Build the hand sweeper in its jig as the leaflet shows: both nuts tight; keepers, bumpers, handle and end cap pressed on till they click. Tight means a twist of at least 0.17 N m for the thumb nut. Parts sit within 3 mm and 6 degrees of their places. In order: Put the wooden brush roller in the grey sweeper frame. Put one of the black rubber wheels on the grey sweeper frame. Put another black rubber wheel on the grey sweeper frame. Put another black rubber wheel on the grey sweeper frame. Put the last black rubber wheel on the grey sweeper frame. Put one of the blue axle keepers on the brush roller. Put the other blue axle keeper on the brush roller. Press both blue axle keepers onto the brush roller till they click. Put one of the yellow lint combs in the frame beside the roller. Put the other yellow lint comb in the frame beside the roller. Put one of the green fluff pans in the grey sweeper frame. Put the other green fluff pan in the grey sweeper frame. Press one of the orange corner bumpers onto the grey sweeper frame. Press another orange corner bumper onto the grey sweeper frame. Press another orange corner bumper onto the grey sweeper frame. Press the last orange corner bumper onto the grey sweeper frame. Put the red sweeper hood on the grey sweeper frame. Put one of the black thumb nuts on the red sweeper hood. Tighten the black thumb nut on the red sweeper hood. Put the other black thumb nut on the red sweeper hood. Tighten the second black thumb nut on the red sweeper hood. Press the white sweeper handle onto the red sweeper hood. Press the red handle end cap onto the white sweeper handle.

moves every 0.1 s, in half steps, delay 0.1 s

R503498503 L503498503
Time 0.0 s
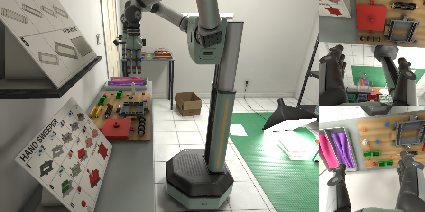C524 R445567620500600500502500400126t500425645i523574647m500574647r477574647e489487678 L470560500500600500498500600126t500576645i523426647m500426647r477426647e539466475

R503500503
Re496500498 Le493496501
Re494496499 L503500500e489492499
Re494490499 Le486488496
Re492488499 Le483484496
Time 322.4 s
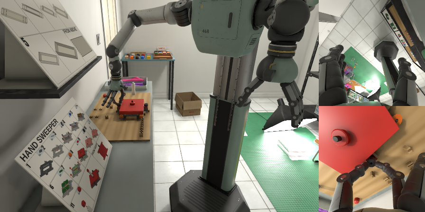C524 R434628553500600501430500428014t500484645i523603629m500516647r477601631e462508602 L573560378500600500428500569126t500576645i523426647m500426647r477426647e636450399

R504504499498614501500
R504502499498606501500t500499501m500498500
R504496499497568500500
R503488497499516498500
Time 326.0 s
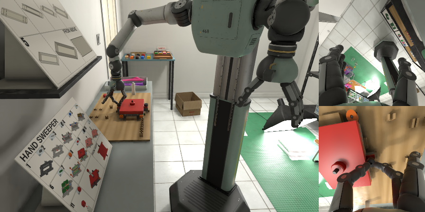C524 R434628553500600501400500503008t500487643i523592638m500512645r477589639e463508602 L573560378500600500428500569126t500576645i523426647m500426647r477426647e635450399

R506490498499492498500t500503499i500498501m500492498r500493504
R504490499499454498500t500502499m500494498r500493504
R504492499500414500500t500501500i500502499m500496499r500497502
R504496502500394500500t500495502i500516487m500507503r500518487
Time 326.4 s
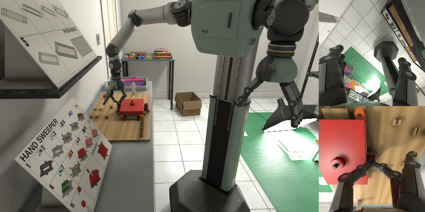C524 R435627553500600500402500479001t500489643i523587641m500507644r477583643e463507603 L572560378500600500428500569126t500576645i523426647m500426647r477426647e636450399

R501496502500390500500m500508503
R498498501500390500500i500513489m500506502r500517488
R500498500500388500500i500508493r500508494
R503498500500388500500i500507494
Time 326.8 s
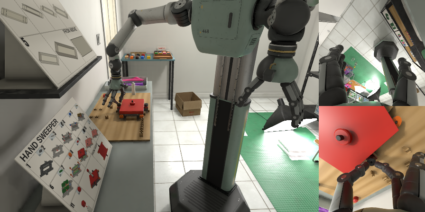C524 R435627553500600500449500414012t500485645i523598633m500514647r477601630e463507603 L573560378500600500428500569126t500576645i523426647m500426647r477426647e636450399

R503498500500388500500i500504496
R503500500500390500500i500504496
R503500500500388500500i500501499
R503498500500390500500
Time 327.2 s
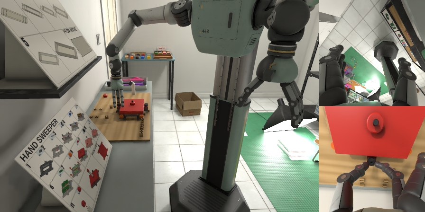C524 R435627553500600500529500404013t500484645i523602629m500514647r477603629e463508603 L573560378500600500428500569126t500576645i523426647m500426647r477426647e636450399

R503500500500396500500
R501508502500434500500
R501514502498484501500
R501510502498542501500e492500494
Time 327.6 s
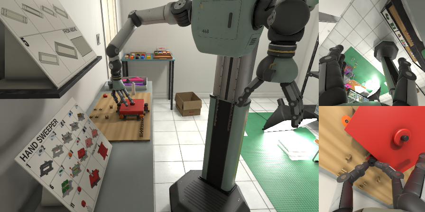C524 R435628553500600500578500438013t500484645i523603629m500514646r477603629e463508602 L573560378500600500428500569126t500576645i523426647m500426647r477426647e636450399

R501508502500588500500m500501501
R498506501502610499500
R500506503500614500500m500502502
R501506502500614500500m500503502
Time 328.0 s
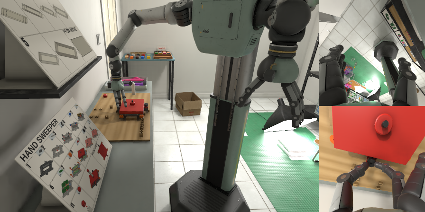C524 R435628553500600500527500404012t500483645i523603629m500513645r477603629e462508602 L573560378500600500428500569126t500576645i523426647m500426647r477426647e636450399

R503506503500614500500
R501506502500616500500
R501506502502614499500m500504503
R504506502502612499500
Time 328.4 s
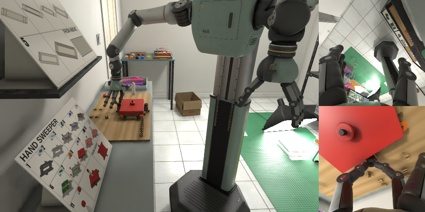C524 R435628553500600500446500416012t500483645i523603629m500513645r477603629e463508602 L573560378500600500428500569126t500576645i523426647m500426647r477426647e635450399

R504506502500616500500m500505503
R504506502500616500500m500506503
R504506502500606500500m500506503
R503498500500568500500t500501500m500507503
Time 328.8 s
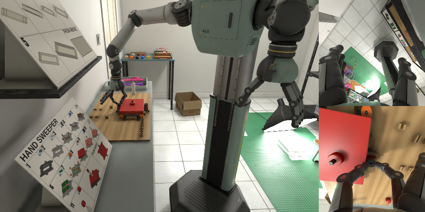C524 R434628553500600500402500483012t500483645i523603629m500513646r477603629e463508602 L573560378500600500428500569126t500576645i523426647m500426647r477426647e635450399

R503492500500518500500
R501492502500460500500
R503494500500414500500m500498499
R504496502500394500500m500496498
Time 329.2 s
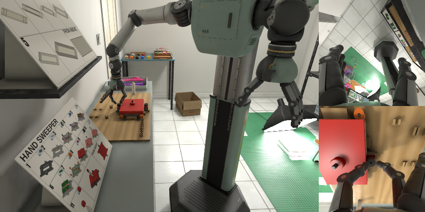C524 R434627553500600500402500479018t500484645i523603629m500519649r477603629e463508603 L573560378500600500428500569126t500576645i523426647m500426647r477426647e636450399

R503496500500388500500
R503498500500390500500
R503498500500390500500
R503498500500390500500
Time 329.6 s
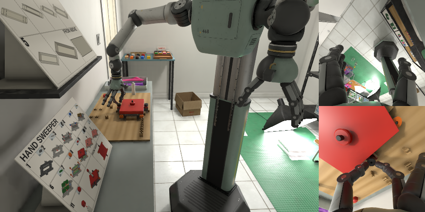C524 R435627553500600500449500414014t500484645i523603629m500515647r477603629e463507603 L573560378500600500428500569126t500576645i523426647m500426647r477426647e636450399

R501498502500388500500
R501498502500390500500
R503498500500388500500
R503498500500388500500
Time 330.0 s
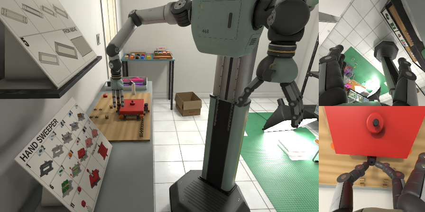C524 R435627553500600500529500404014t500484645i523603629m500515647r477603629e463507603 L573560378500600500428500569126t500576645i523426647m500426647r477426647e636450399

R502500499500396500500
R502508499500436500500
R503514500500482500500
R501510502501542502500e494504492
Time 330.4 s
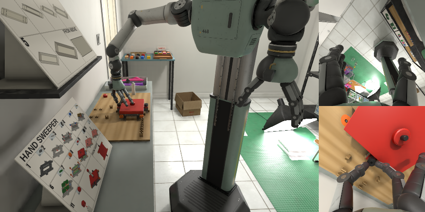C524 R435628553500600500578500438014t500484645i523603629m500515647r477603629e463508602 L573560378500600500428500569126t500576645i523426647m500426647r477426647e636450399

R504506502501588502500t500499500e495500494
R503504500500610500500
R504504502499612498500m500499500
R504504502500614500500
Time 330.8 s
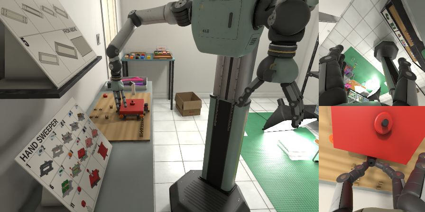C524 R434629553500600500526500403015t500483645i523603629m500515647r477603629e462508602 L573560378500600500428500569126t500576645i523426647m500426647r477426647e636450399

R505504503500612500500
R506504501500612500500
R506504501499612498500
R506504501499612498500
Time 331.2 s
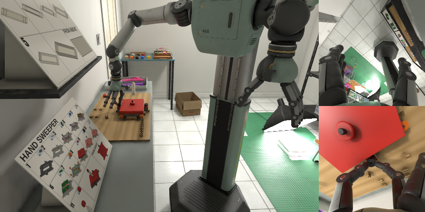C524 R434629553500600501446501416015t500483645i523603629m500515647r477603629e462508602 L573560378500600500428500569126t500576645i523426647m500426647r477426647e636450399

R504504499500612500500t500500501m500498500
R504504499500614500500
R503502497498606501500
R503504497498566501500
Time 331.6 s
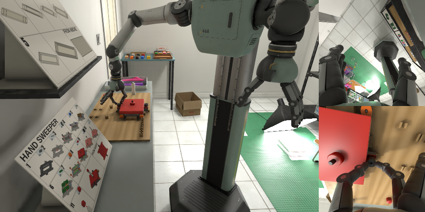C524 R435629553500600501401501483015t500483645i523603629m500515647r477603629e462509602 L573560378500600500428500569126t500576645i523426647m500426647r477426647e635450399

hold
hold
R502504496500502500500
Rm500497499
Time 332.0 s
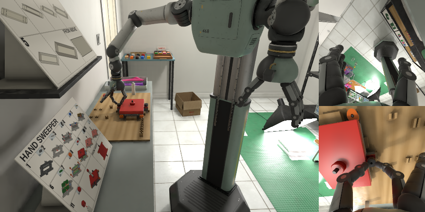C524 R435629553500600501400500502015t500484645i523603629m500515647r477603629e463508602 L573560378500600500428500569126t500576645i523426647m500426647r477426647e635450399

hold
R503502497
R503494497
R503488497498494501500m500497499
R502488499498454501500
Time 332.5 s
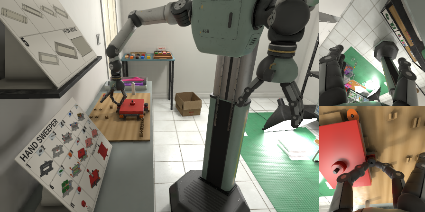C524 R435628553500600501400500502014t500483645i523603629m500515647r477603629e463508602 L573560378500600500428500569126t500576645i523426647m500426647r477426647e635450399

R503494500500412500500m500501500
R503498500500394500500
R501498502500390500500
R501498502500390500500
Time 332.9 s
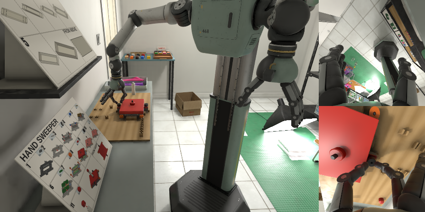C524 R435627553500600500413500450013t500483645i523603629m500514646r477603629e463508603 L573560378500600500428500569126t500576645i523426647m500426647r477426647e636450399

R501498502500388500500
R501498502500388500500
R503498500500388500500t500500499
R503498500500388500500
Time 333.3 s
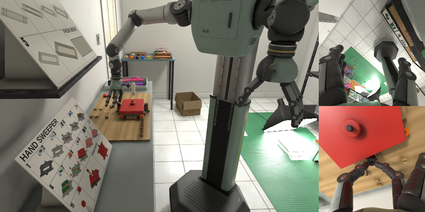C524 R435627553500600500478500402014t500483645i523603629m500514646r477603629e463508603 L573560378500600500428500569126t500576645i523426647m500426647r477426647e636450399

R503498500500390500500
R503500500500388500500
R503500500500396500500
R503508500500436500500
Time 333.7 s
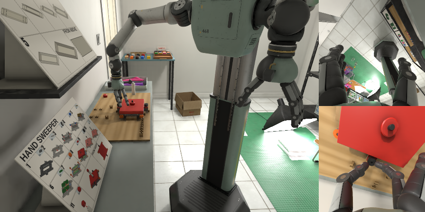C524 R435627553500600500558500419014t500483645i523603629m500514646r477603629e463508603 L573560378500600500428500569126t500576645i523426647m500426647r477426647e636450399

R503514500500486500500
R503510500500542500500
R501506502500588500500m500501501
R500506503500608500500
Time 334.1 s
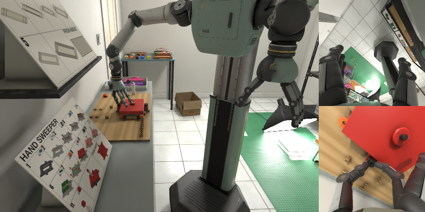C524 R435629553500600500569500428013t500483645i523603629m500514646r477603629e463509602 L573560378500600500428500569126t500576645i523426647m500426647r477426647e636450399

R500504503500616500500t500501501m500502502
R500506503501616502500
R501506502501612502500
R501504502500614500500
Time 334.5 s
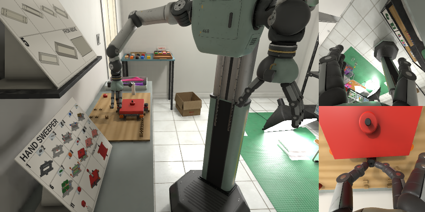C524 R435629553500600500496500400014t500483645i523603629m500515646r477603629e463509602 L573560378500600500428500569126t500576645i523426647m500426647r477426647e635450399

R503504500499614498500
R503504500500614500500
R503504500500614500500
R503504500500612500500
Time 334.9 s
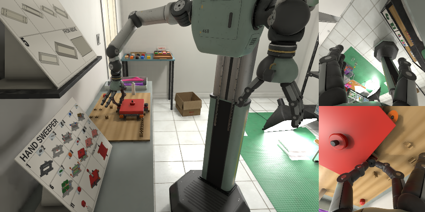C524 R435629553500600501423500437015t500484645i523603629m500515647r477603629e463509602 L573560378500600500428500569126t500576645i523426647m500426647r477426647e635450399

R502502499498608501500
R503494497498570501500
R503488497500518500500t500501500
R503490500500458500500m500499500
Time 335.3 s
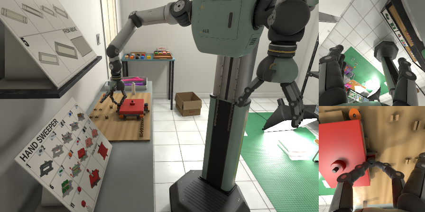C524 R435628553500600500400500500015t500484645i523603629m500516647r477603629e463509603 L573560378500600500428500569126t500576645i523426647m500426647r477426647e635450399

R501494502500412500500t500500499m500499499
R501496502500394500500
R503498500500390500500
R503500500500390500500
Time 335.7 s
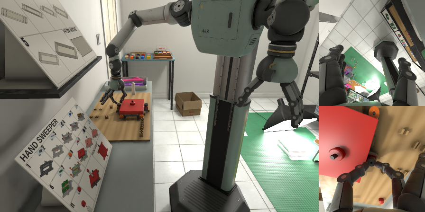C524 R435627553500600500413500450013t500484645i523603629m500515647r477603629e463508603 L573560378500600500428500569126t500576645i523426647m500426647r477426647e636450399

R501500502500390500500e496496498
R501498502500388500500
R500496500498390501500
R504500502500390500500
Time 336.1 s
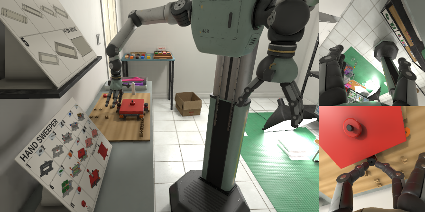C524 R434627553500600500478500402013t500484644i523603629m500515646r477603629e463508603 L573560378500600500428500569126t500576645i523426647m500426647r477426647e636450399

R503498500500390500500
R503498500500388500500
R503498500500396500500
R503506500500434500500
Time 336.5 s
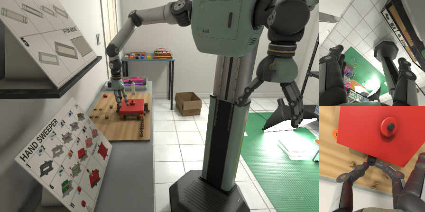C524 R435627553500600500557500418013t500484644i523603629m500515646r477603629e463508603 L573560378500600500428500569126t500576645i523426647m500426647r477426647e636450399

R503514500500484500500
R501512502500542500500
R501506502500588500500
R501506502500610500500
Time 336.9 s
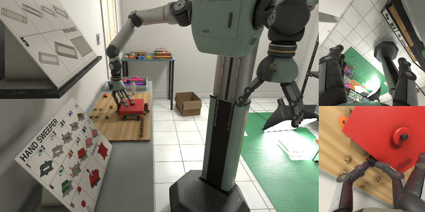C524 R435629553500600500570500428013t500484644i523603629m500514646r477603629e463509602 L573560378500600500428500569126t500576645i523426647m500426647r477426647e636450399

R500506503500614500500t500500501m500501502
R500506503500616500500
R503504503500616500500
R503506503502614499500m500502502
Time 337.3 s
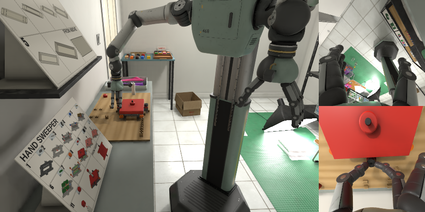C524 R435629553500600500496500400013t500483645i523603629m500514646r477603629e463509602 L573560378500600500428500569126t500576645i523426647m500426647r477426647e635450399

R503506503502612499500
R503506503500614500500
R504506502500612500500m500503502
R503506500500614500500
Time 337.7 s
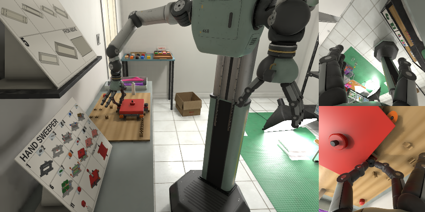C524 R435629553500600500423500436013t500483645i523603629m500513646r477603629e463509603 L573560378500600500428500569126t500576645i523426647m500426647r477426647e635450399

R503506500500604500500e494502492
R503506500500566500500m500504502
R502506499500526500500
R503506500
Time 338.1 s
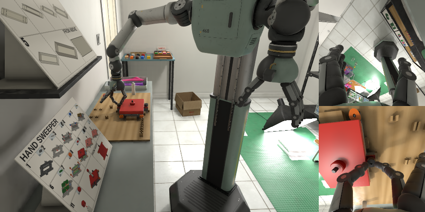C524 R435629553500600500400500500014t500483645i523603629m500515647r477603629e463509602 L573560378500600500428500569126t500576645i523426647m500426647r477426647e635450399

R503504500500502500500
hold
Rm500499499
R501496502m500498499
R501488502500494500500
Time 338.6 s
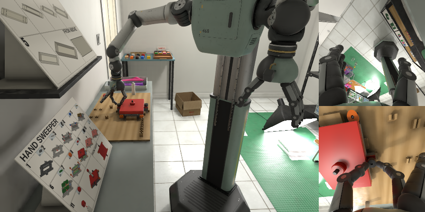C524 R435629553500600500400500502016t500484645i523603629m500518648r477603629e463509602 L573560378500600500428500569126t500576645i523426647m500426647r477426647e635450399

R500490500500454500500m500498499
R502494499500412500500m500498499
R503496500500394500500
R503496500500392500500
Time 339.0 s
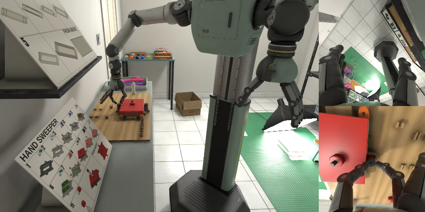C524 R434628553500600500405500469015t500484645i523603629m500516647r477603629e463508602 L573560378500600500428500569126t500576645i523426647m500426647r477426647e636450399

R503498500500390500500
R503500500500388500500
R503500500500390500500
R501498502500390500500
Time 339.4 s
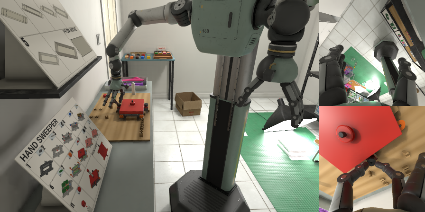C524 R435627553500600501459500409014t500484645i523603629m500515647r477603629e463508603 L573560378500600500428500569126t500576645i523426647m500426647r477426647e636450399

R503498500500388500500
R503498500500388500500
R503498500500388500500
R501500502500396500500
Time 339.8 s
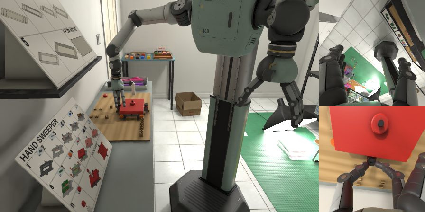C524 R435627553500600500539500408014t500484645i523603629m500515647r477603629e463508603 L573560378500600500428500569126t500576645i523426647m500426647r477426647e636450399

R501508502500436500500
R500514500500482500500
R503510500500542500500
R501506502500590500500
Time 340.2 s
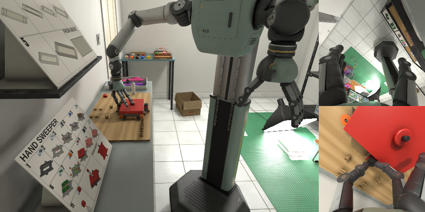C524 R435629553500600500578500437013t500484645i523603629m500514646r477603629e463509602 L573560378500600500428500569126t500576645i523426647m500426647r477426647e636450399

R500506503500610500500t500500499m500501501
R501506502500614500500
R501506502500616500500m500501502
R503506503500614500500m500502502
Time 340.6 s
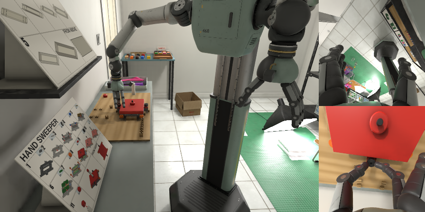C524 R435629553500600500517500401013t500483645i523603629m500513645r477603629e463509602 L573560378500600500428500569126t500576645i523426647m500426647r477426647e635450399

R503504503500614500500
R505506503500612500500t500502500m500503503
R504506502500614500500m500504503
R504506502502614499500
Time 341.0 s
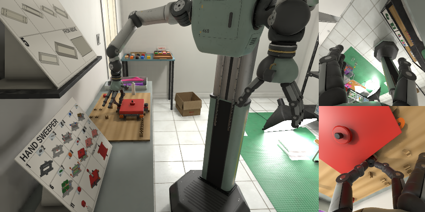C524 R435629553499600500438499422013t500482645i523603629m500513646r477603629e463509603 L573560378500600500428500569126t500576645i523426647m500426647r477426647e635450399

R504506502500614497500t500502500
R504504502499606498500m500505502
R503498503500566500500m500505502
R503492503500520500500
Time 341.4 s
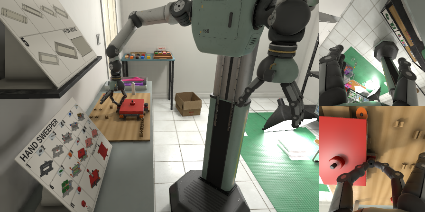C524 R435629552500600500400500491012t500484645i523603629m500514647r477603629e463509603 L573560378500600500428500569126t500576645i523426647m500426647r477426647e635450399

R504490502500460500500
R503492500500412500500t500499500m500498499
R503496500500392500500
R503498500500390500500
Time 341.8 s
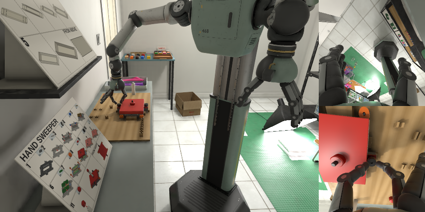C524 R435628553500600500405500469016t500485645i523603629m500518648r477603629e463508603 L573560378500600500428500569126t500576645i523426647m500426647r477426647e636450399

R503498500500388500500m500498499
R500498500500388500500
R501498502500388500500
R501498502500390500500e495498497
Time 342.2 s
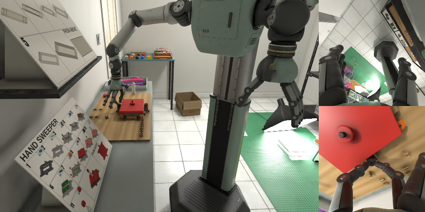C524 R435627553500600500459500409014t500484645i523603629m500515647r477603629e463508603 L573560378500600500428500569126t500576645i523426647m500426647r477426647e636450399

R503498500500390500500
R502498499498390501500
R504500502500390500500
R501500502500398500500
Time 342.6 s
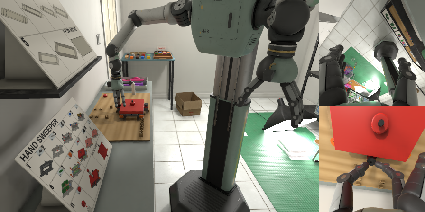C524 R435627553500600500540500408014t500484645i523603629m500515647r477603629e463508603 L573560378500600500428500569126t500576645i523426647m500426647r477426647e636450399

R501508502500434500500
R503514500500482500500
R503510500500542500500
R501506502501590502500m500501501
